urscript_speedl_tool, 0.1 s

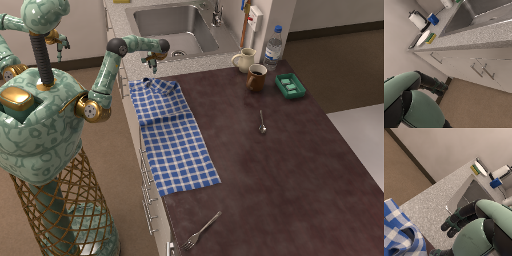R -108 1094 1402, 0 100 0, -34 0 94, 29, tips 13 18 104, 18 60 105, 3 60 105. L -492 1068 1447, 0 100 0, -15 0 -99, 81, tips 13 10 103, 18 -89 104, 3 -89 105. Camera 1173, 4 72 69, 100 -5 0

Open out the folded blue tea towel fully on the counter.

speedl(in_tool([-0.049, -0.184, 0.037, -0.02, 0.00, 0.18]), a=5) # right
rq_move(159) # right
set_thumb([0.000, 0.000, 0.000]) # right
set_index([0.000, 0.000, 0.000]) # right
set_middle([0.000, 0.000, 0.000]) # right
speedl(in_tool([0.002, 0.005, -0.002, 0.00, 0.00, 0.00]), a=5) # left
rq_move(0) # left
set_thumb([0.000, 0.000, 0.000]) # left
set_index([0.000, 0.000, 0.000]) # left
set_middle([0.000, 0.000, 0.000]) # left
